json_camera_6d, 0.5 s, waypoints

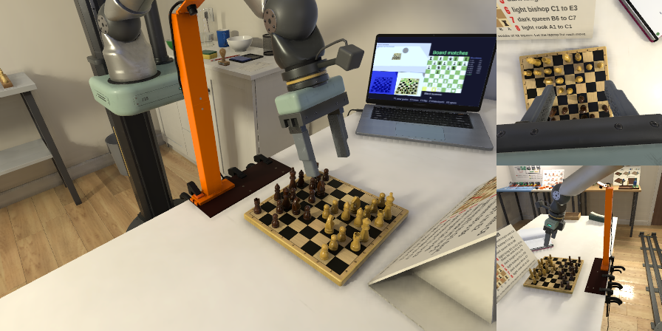R 129 -10 494, 30 92 25, -76 39 -52, 70. Camera 1169, -7 -85 -53
{"arm": {"position": [0.129, -0.010, 0.494], "rotation": [0.575, 0.028, -0.817, -0.759, 0.390, -0.521], "gripper": 0.070}}

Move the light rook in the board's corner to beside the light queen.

{"arm": {"position": [0.083, -0.039, 0.538], "rotation": [0.610, 0.147, -0.779, -0.759, 0.390, -0.521], "gripper": 0.080}}
